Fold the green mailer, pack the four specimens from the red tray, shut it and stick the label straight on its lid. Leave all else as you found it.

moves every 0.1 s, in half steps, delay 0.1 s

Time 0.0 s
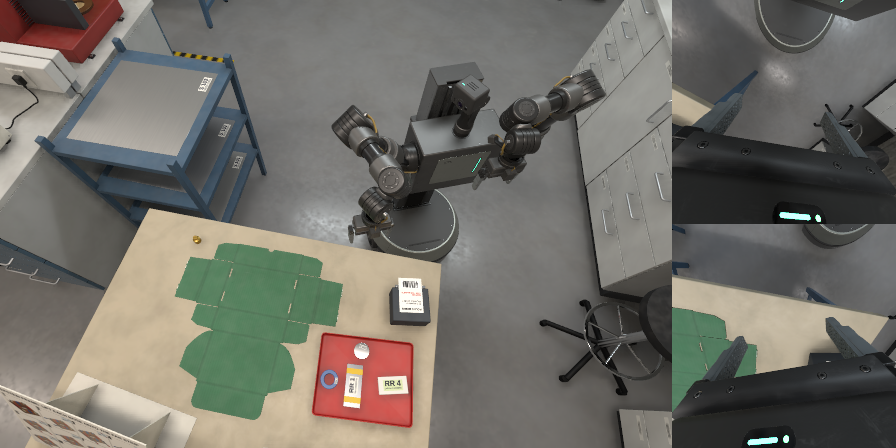C563 R531757368500600499598500521110e517694429 L636743411500600500598500521110e688683454

hold
R500498500 L500498500
R500494500e500494500 L500494500e500494500
R500486500e500486500 L500486500e500486500
R500478500e498478500 L500480500e502478498
R500472502e498472500 L500472502e502472498
R500466502e498466500 L500466502e502466498
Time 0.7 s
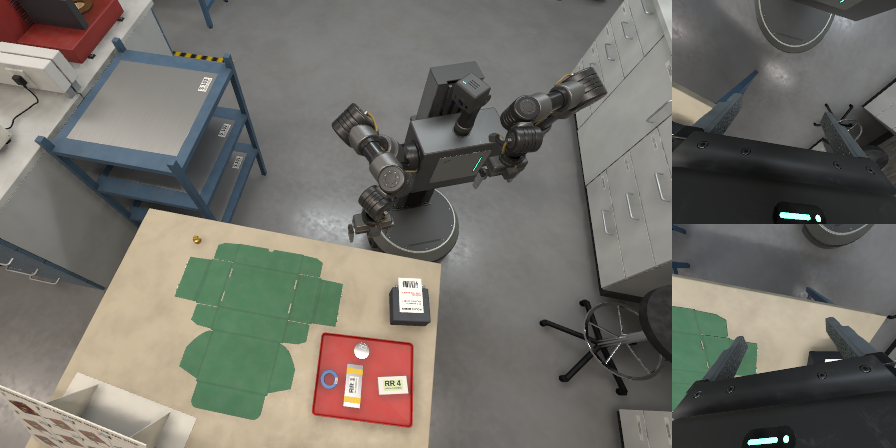C563 R531755367500600500598500521110e517692429 L636741411500600500598500521110e687681454

R500458500e500460500 L500458500e500460500
R500452500e504454500 L500452500e498454504
R502446500e506450501 L500446500e495452509
R502444500e508448501 L502444500e491452509
R500446500e506450501 L502448500e495452507
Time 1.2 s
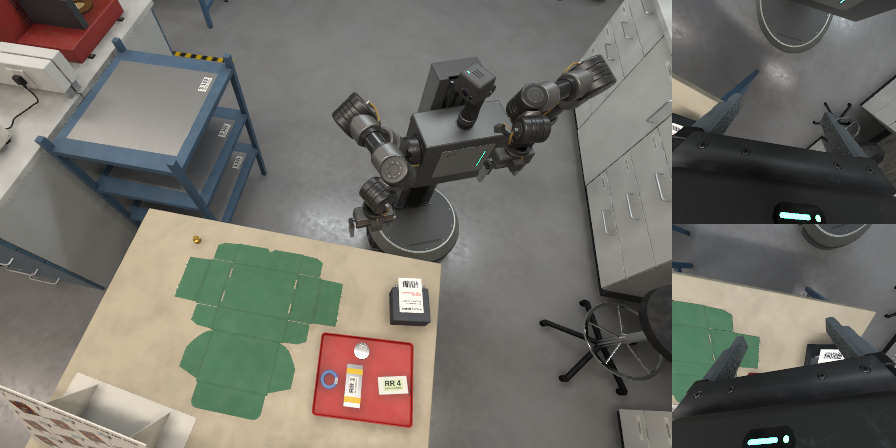C563 R531744368500600500598500521110e517682430 L636730411500600500598500521110e687671455

R500454500e500454500 L500454500e500454500
R500454500e500456500 L500454500e500454500
R500454500e500454500 L500454500e500454502
R500454500e500454500 L500452500e500454502
R500454502e500454500 L500454502e500454500
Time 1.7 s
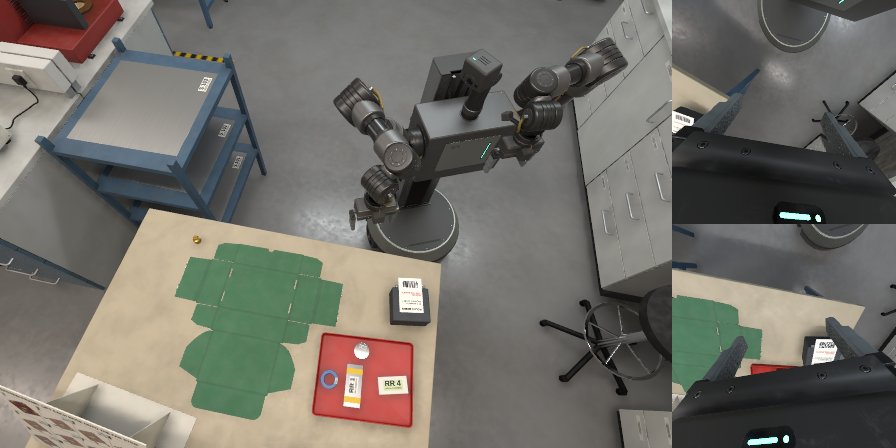C563 R531731367500600500598500521110e518669430 L636718411500600500598500521110e686659456

R500456500e498456500 L500456500e502456496
R500456500e500456500 L500456500e500456498
R500456500e500456500 L500456500e500456498
R500456500e500456500 L500456500e502456500
R502454500e500454500 L500454500e500454502
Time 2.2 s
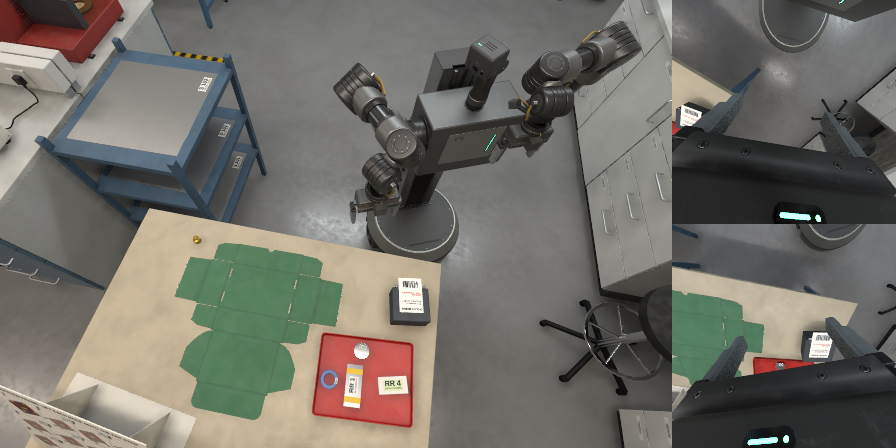C563 R531720368500600500598500521110e518658430 L636706411500600500598500521110e686647456

R502454500e500454500 L502454500e502454500
R500456500e498456500 L502456502e502454498
R500456500e498456500 L500458500e502456496
R500454500e500454500 L500452500e498454502
R500454502e500454500 L500452500e498454500
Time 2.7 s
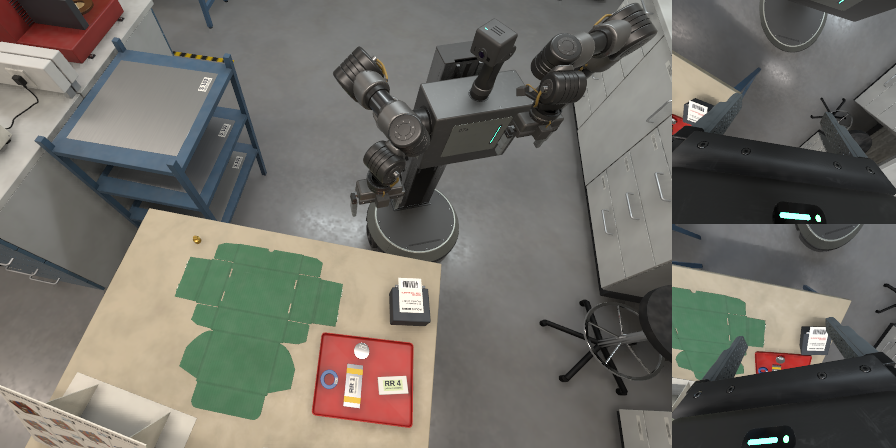C563 R531709367500600500598500521110e518647430 L636695411500600500598500521110e686636456

R500454502e498456500 L500454502e502454498
R500452502e500454500 L500454500e500454500
R500454500e500454500 L500454500e500454500
R500454500e502454500 L500452500e498454502
R500454500e500454500 L500456500e502456498
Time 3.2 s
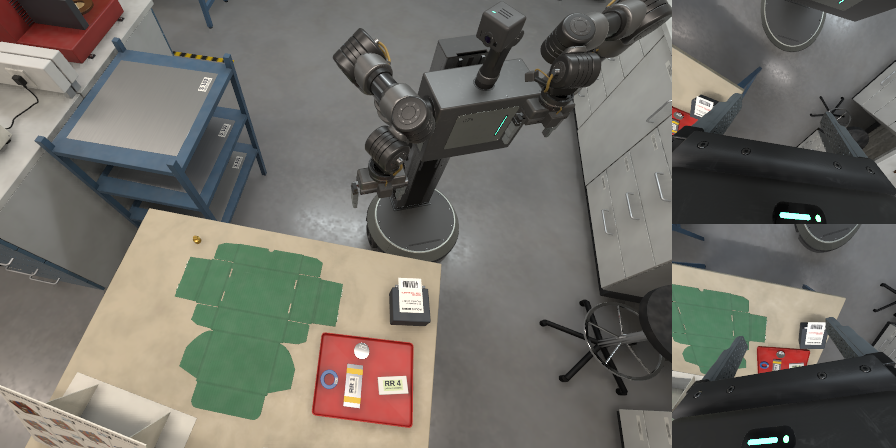C563 R531697368500600500598500521110e518635430 L636683411500600500598500521110e686625456

R500454500e502454500 L500454500e500454500
R502456500e498456500 L502456500e502456498
R502456500e500456500 L502454500e502454500
R500456500e500456500 L500456502e502456500
R500454500e500456500 L500456502e500456500
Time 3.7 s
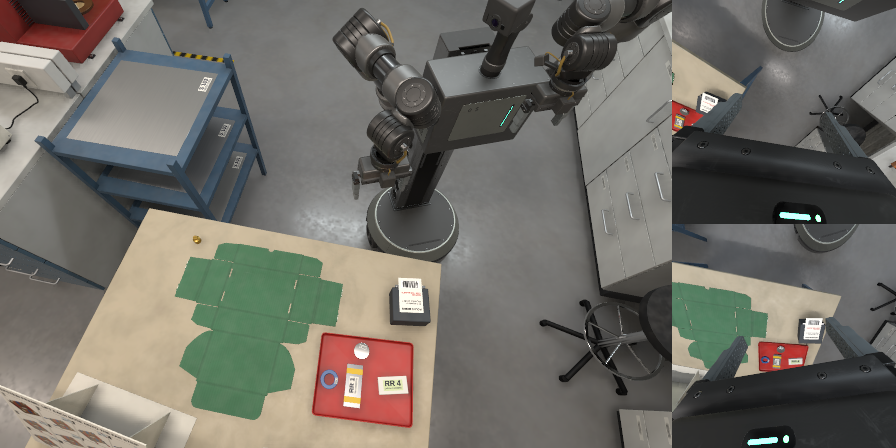C563 R532686368500600499598500521110e518624430 L636672411500600500598500521110e686613456

R500454500e500456500 L500456500e500456500
R500454500e500454500 L500454500e498454500
R500454500e500454500 L500454500e500454500
R500454500e498454500 L500454500e502454498
R500454502e500454500 L500452500e500454500
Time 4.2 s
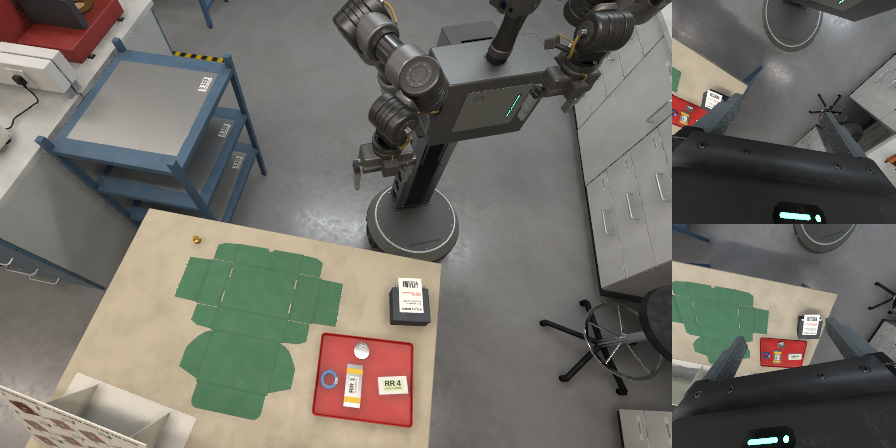C563 R531675368500600500598500521110e518613430 L636661411500600500598500521110e686602456

R500454502e500454500 L500454500e500454500
R500454500e500454500 L500454500e500454500
R502456500e498454500 L500456502e504454498
R502462500e494458499 L502462500e507456493
R500468500e490462499 L502468500e509460489
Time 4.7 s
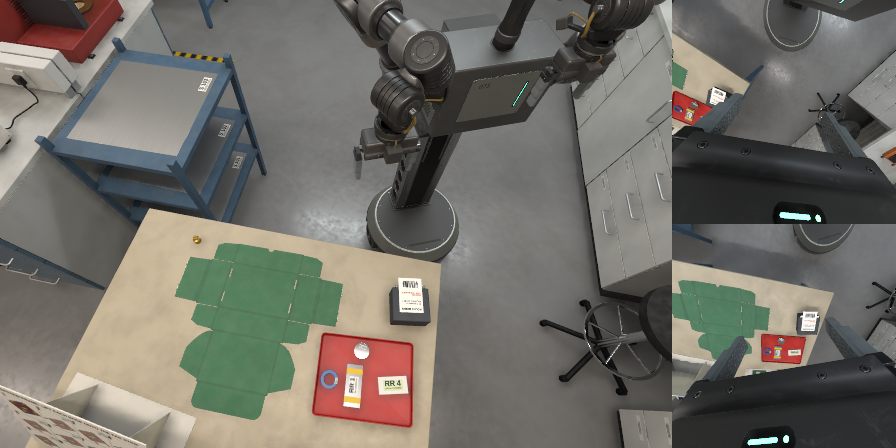C563 R531662368500600500598500521110e517599430 L636648411500600500598500521110e687588455

R500474500e494472499 L500474500e505470491
R500480500e498480500 L500482500e502480496
R500488500e502490500 L500490500e500490500
hold
hold
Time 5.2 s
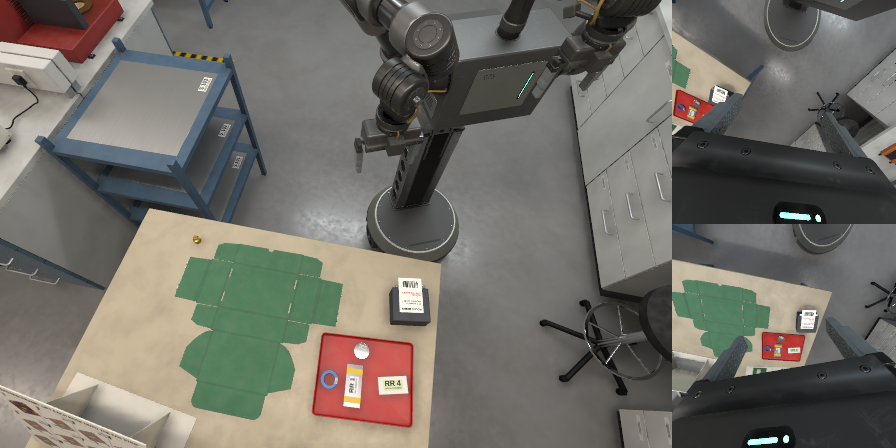C563 R531658367500600499598500521110e516595429 L636644411500600500598500521110e688583454

hold
R500492502e500492500 L500492500e498492502
R500478502e500478500 L500478500e498478502
R500460500e502462500 L500460502e498462502
R500446500e506452501 L500448502e495454507
R502442502e510448501 L502442502e491450511
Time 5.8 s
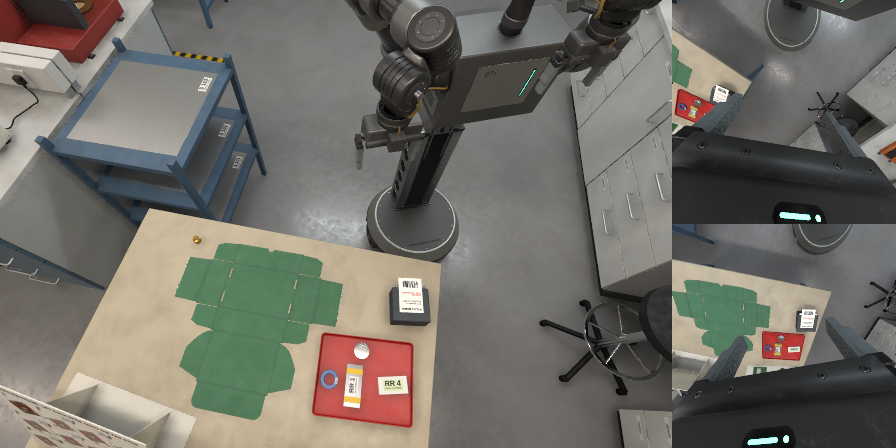C563 R531653367500600500598500521110e517591430 L636639411500600500598500521110e687580455

R502446502e506450501 L502446500e493452507
R500454500e500454500 L500452500e498454502
R500458500e498456500 L500456500e502456498
R500462498e494458499 L500462500e505458493
R500474500e490468497 L500474500e511466487
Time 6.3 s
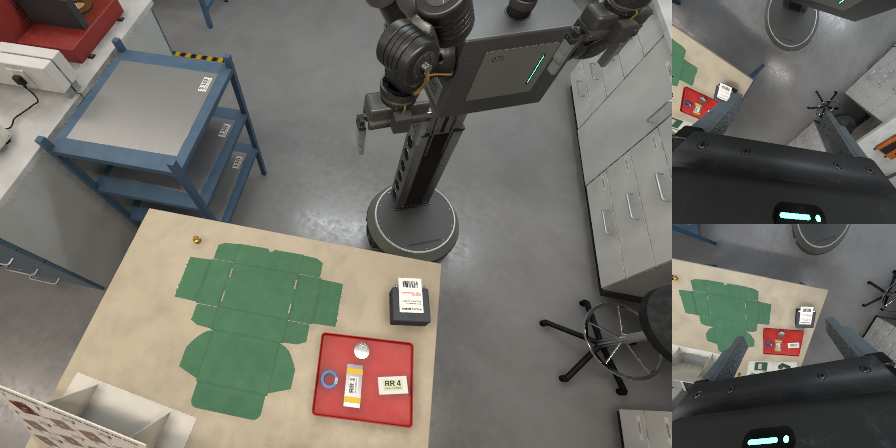C563 R531641368500600500598500521110e518579430 L636627411500600500598500521110e686568456

R500488500
hold
hold
hold
hold
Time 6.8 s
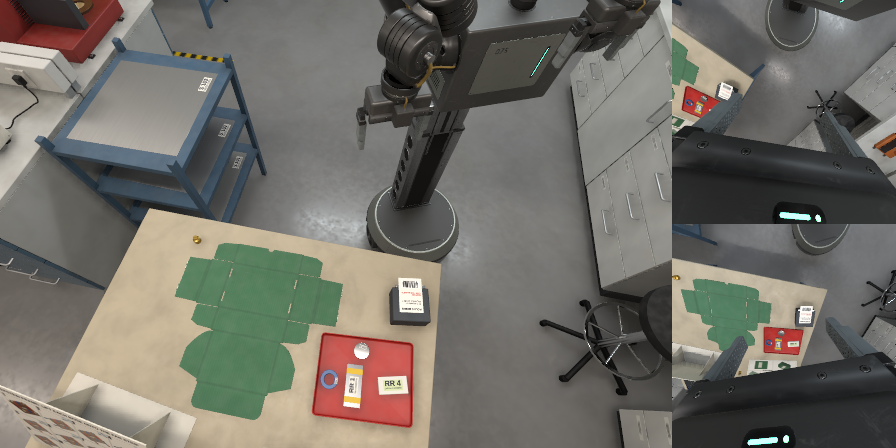C563 R531637367500600500598500521110e516575429 L636624411500600500598500521110e688563454

R500500502
R498504500500498500500
R492514499500492500500
R484526498502486500500
R477540497502482500500
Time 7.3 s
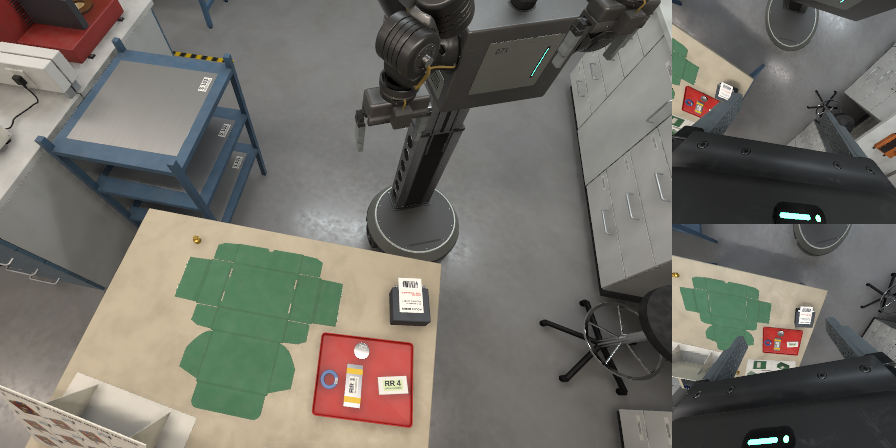C563 R530640367500600500597500526110e515576429 L636623411500600500598500521110e688563454

R473554495502476500500
R469568496502468500500
R468580498502462498500
R468592502502456496500
R472606503501452494500
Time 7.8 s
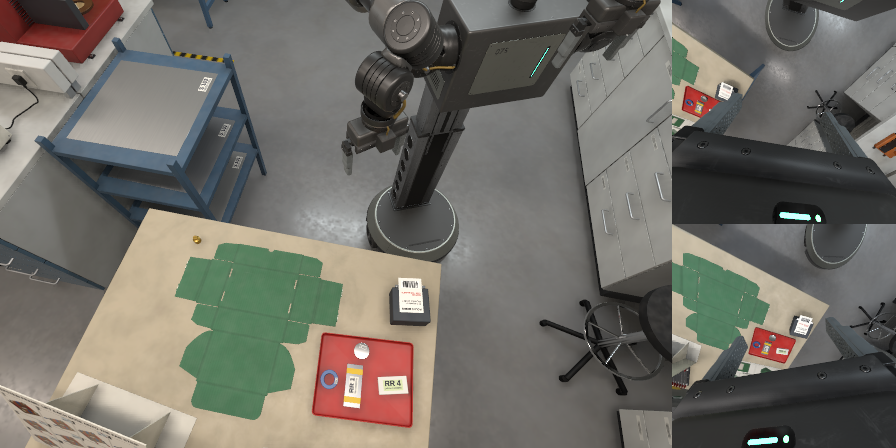C563 R523655367501600502588498548110e507582427 L636623411500600500598500521110e688563454

R479618509501446492500
R489626513499442488500
R502636520496438484500e427594493
R517640528492436481500e427604496
R532644534487434477500
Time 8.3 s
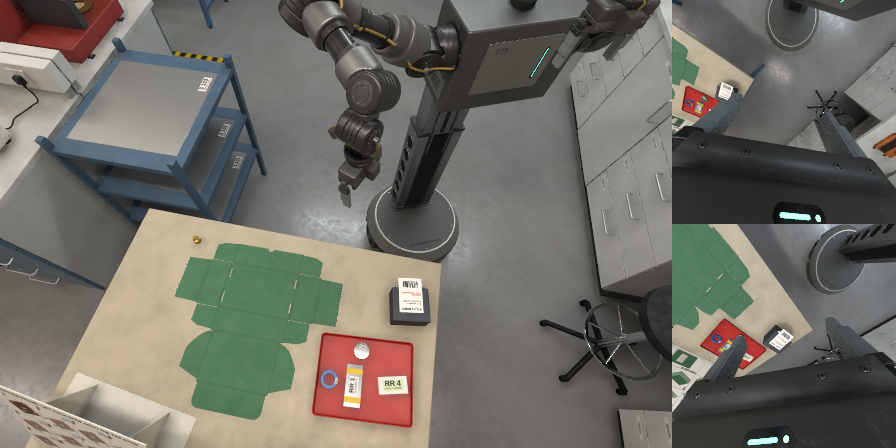C563 R520687370510599504553492584110e491600424 L636623411500600500598500521110e688563454

R549640539481434474500
R565630537475440473500
R576618529468446469500e448630522
R580604515460456470500e455636529
R580590495453468473500e466644534
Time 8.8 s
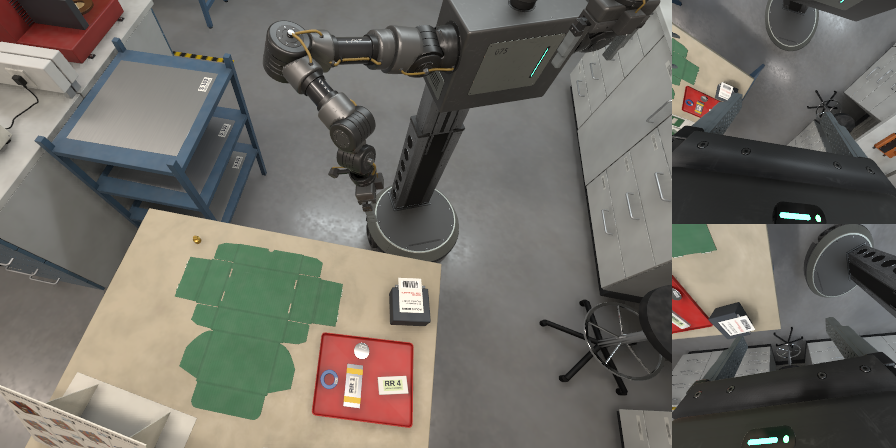C563 R535720378532594495503505600110e476629426 L636623411500600500598500521110e687564454

R575578473447482478500
R569568452446496484500
R559560437446508490500e504664534
R553556433451516496500e519656528
R547554438458520501500e533642520
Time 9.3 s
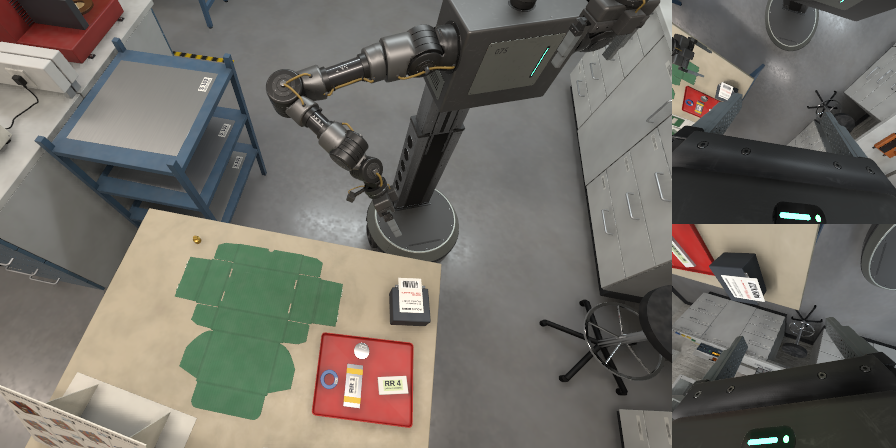C563 R552738369547578459497547588110e471667434 L636623411500600500598500521110e688563454

R550554448466522506500e546644517
R554554461473524511500e560640511
R559554475482524514500e571636508
R563552489490522515500e581628503
R568548498496518517500e591616499
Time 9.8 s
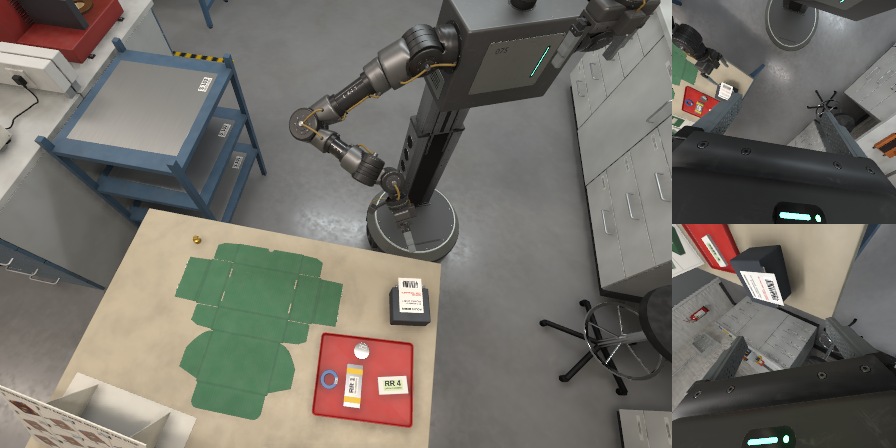C563 R566752359532568434507567574110e483702437 L636623411500600500598500521110e688563454

R576544509504514518500e596604495
R583542522510510517500e602594492
R588534532514506516500e604584490
R587526540516502516500e604572490
R588518544518498516500e601560488
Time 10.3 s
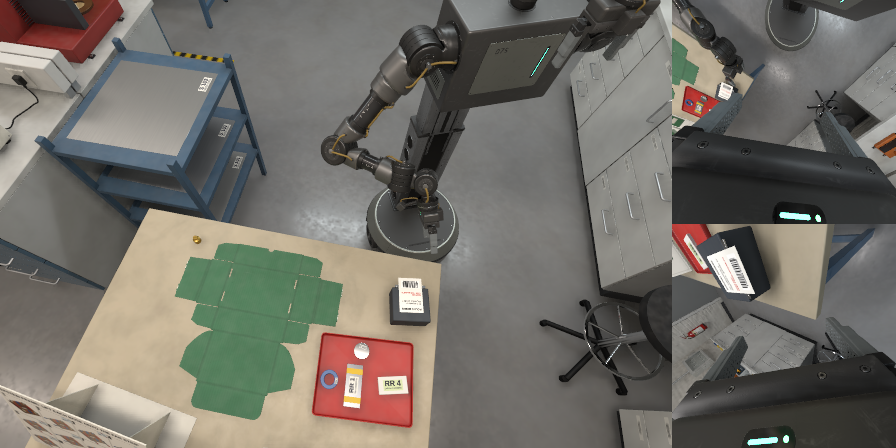C563 R586762364516576437504564577110e507728436 L636623411500600500598500521110e688563454

R586514548520496516500e597548489
R583508553522492514500e593540487
R574500550520490512500e585530488
R568498550519488510500e579526491
R562494547517488510500e572518492
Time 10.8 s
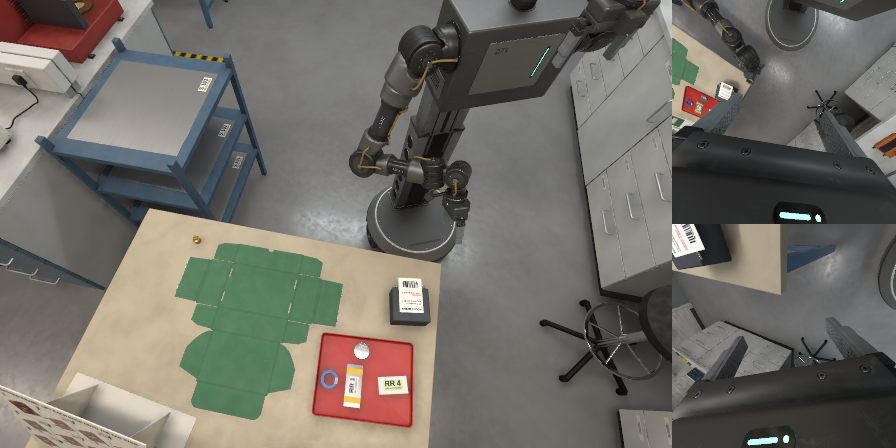C563 R606765377509587451492550587110e531739434 L636623411500600500598500521110e688563454

R553492542515490508500e562514493
R545492537513490507500e552510496
R534492528509492505500e540508497
R525494521506494503500e530506498
R516496512504496502500e518504498
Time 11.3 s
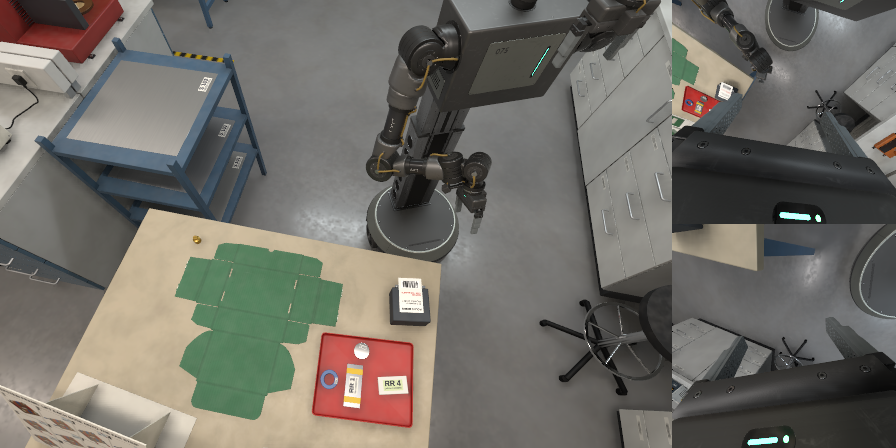C563 R617763386508592461482539590110e545743432 L636623411500600500598500521110e688563454

R507498507e508502499
Re502500500
R500500500
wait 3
L500502498
L499506494
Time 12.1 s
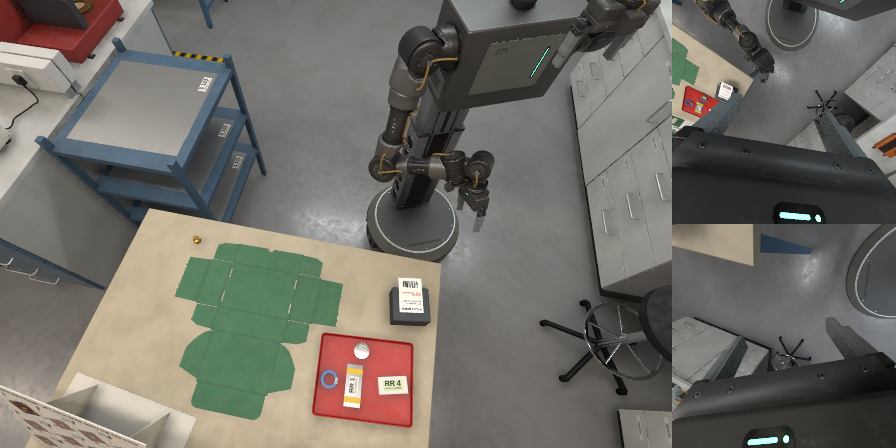C563 R619762387508593463481538591110e548743432 L636623411500600500598500521110e687563454

L499510490500502502500
L498516484
L499520478498502502500
L497528474498502504500
L496532470498504504500e517520454
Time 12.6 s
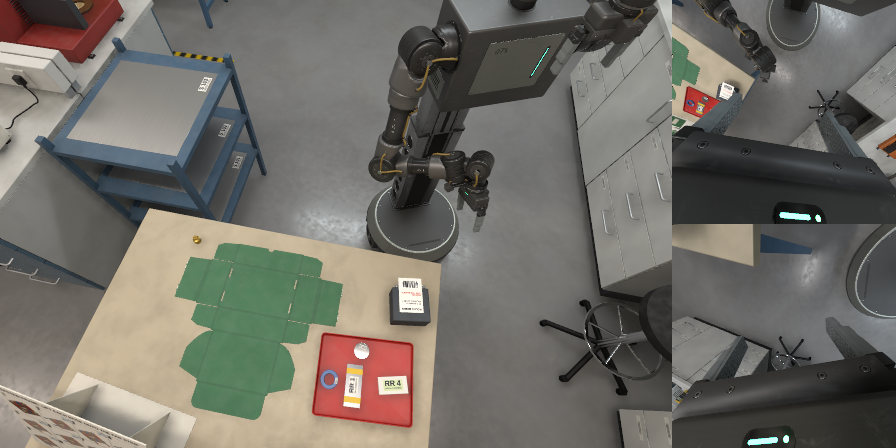C563 R619762387508593463481538591110e548743432 L636627408499600500598501520110e689565450

L494538466499504506500e518526444
L492542463499504508500e519530441
L489548459499504508500e523536439
L487554457497504510500e524542433
L485560457497502512500e528548430
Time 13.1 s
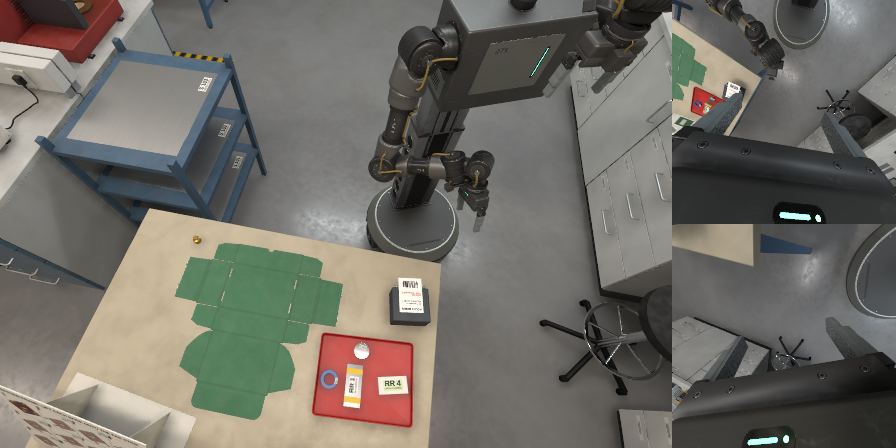C563 R619762387508593463481538591110e548743432 L634636399493600499598507516110e693571437

L481562458498502516500e530556428
L477566458496502517500e530564426
L473568459496500519500e529574424
L469570459497498523500e530582426
L467572462497496525500e532592428
